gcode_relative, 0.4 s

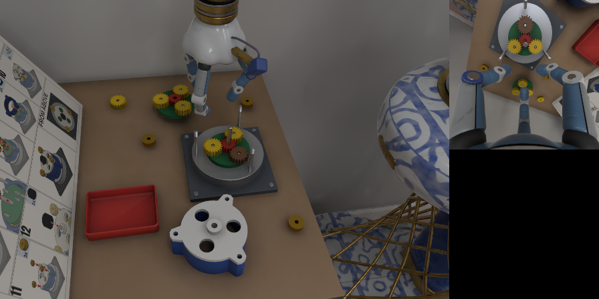R 488 -89 125, 1 -1 -100, 100 3 1, 48, tips 0 -32 145, 27 16 145, -27 16 145. Base. Camera 568 404 565, -14 -64 -75, -99 16 5

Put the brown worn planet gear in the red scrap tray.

G91 G1 X-20.9 Y38.6 Z-3.5 A0.0 B0.0 C0.0 S51.3
M100 (thumb) 0.0 0.7 0.1
M100 (index) -2.4 -2.2 0.0
M100 (middle) 1.8 -1.9 0.0
